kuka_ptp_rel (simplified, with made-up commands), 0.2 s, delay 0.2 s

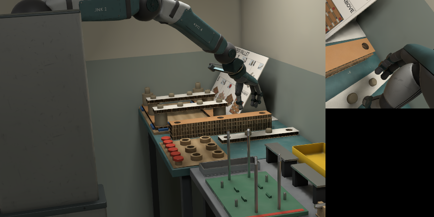R joints 69 81 46 16 0, 350 -702 117, 0 0 -100, 36 -93 0, 47, tips 16 16 124, 22 78 125, 4 78 125. Torso joints 868. Base. Camera -1238 -83 563, 95 -18 -25, -20 -98 -6

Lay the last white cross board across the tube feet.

PTP_REL {A1 0.06, A2 -0.11, A3 0.19, A4 -0.10, A5 -0.02}
GRIP(47.1)
SET_base({forward 2.5, left 0.0, turn_left 0.00})
